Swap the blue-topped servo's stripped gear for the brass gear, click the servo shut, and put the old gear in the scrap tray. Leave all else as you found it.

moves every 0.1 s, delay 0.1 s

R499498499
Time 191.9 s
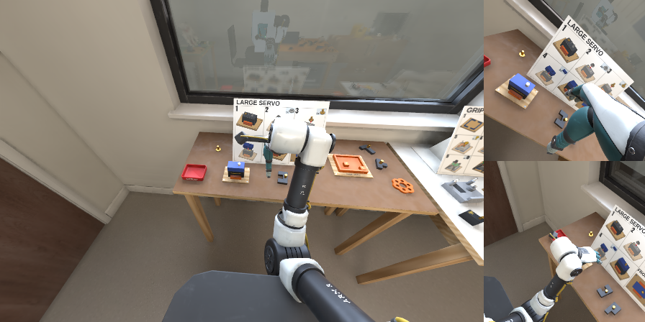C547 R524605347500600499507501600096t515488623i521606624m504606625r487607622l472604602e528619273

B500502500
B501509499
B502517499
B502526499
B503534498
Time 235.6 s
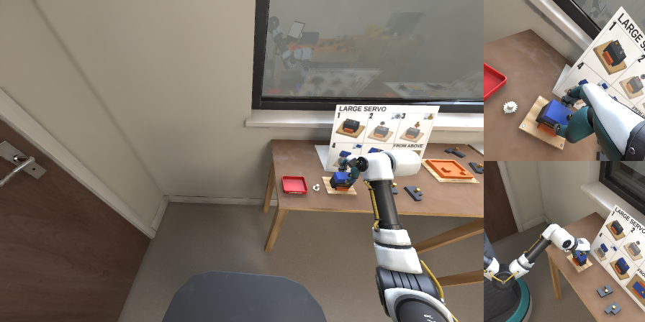C547 R606633352499600499506501600032t515521624i525568625m507568625r490543556l478541551e590616256

R499498500
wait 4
R499497500t501517497i499493499m499493498
Rt499500500i500499500m500499500
Rt500498500i500502500m500502500
R499496500t500497500i500504500m500504500
R499491499t500492500i500511500m500511500r500499502l500499502
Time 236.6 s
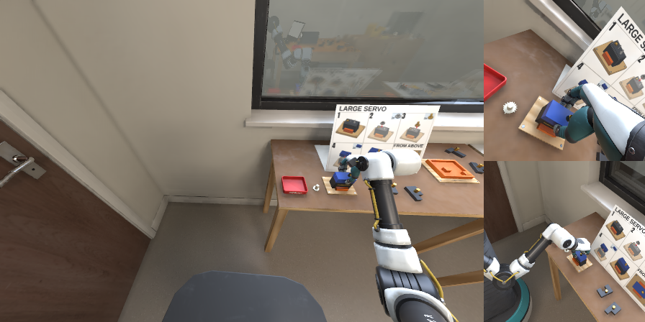C547 R606632352499600499505501600037t515518625i525569625m507570625r490543556l478541551e590616256

R499485498t500493499r500497503l500499504
R493478498t500496500i499507500r500498506l500499503
R485475497t500501500r500499504l501499505
R469481496m499501500
R456493494r500500502l501499504
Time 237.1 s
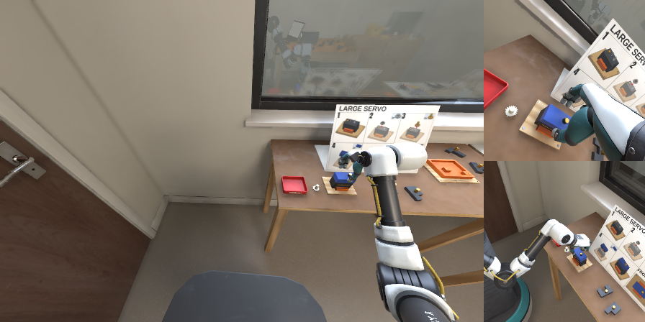C547 R604625351499600500505500600053t515512624i524580625m507580625r490540561l478540555e590615258

R449501494500499500500r500500502l500500502
R452506493r500500502
R464515494r500500502l500500501
R479524495r500500502
R491523497r500500502
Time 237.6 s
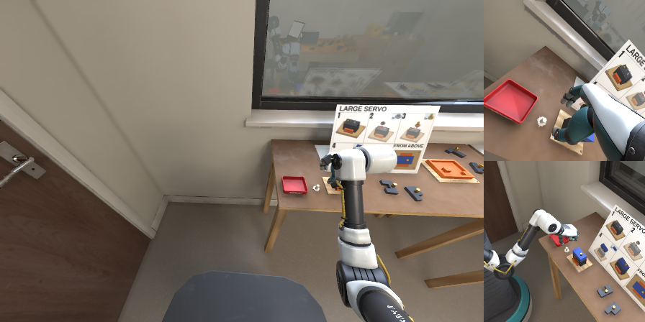C547 R582628348499600500505500600052t515513624i524580625m506580625r490540565l478539560e568626259

R498518498
R500509499
hold
hold
hold
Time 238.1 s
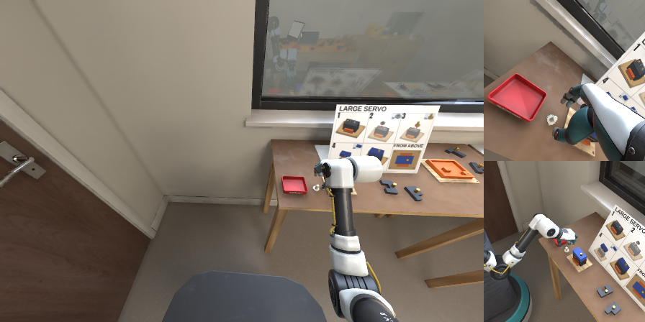C547 R581635348499600499505501600052t515513624i524580625m506580625r490540566l479539560e567627257

R498504499t500505500i500495500m500495500
R498511498
R499516498t500505500i500495500m500495500
R500516497i500499500m500499500
R500514498t501511498i500495499m500495499r500500498l500500498
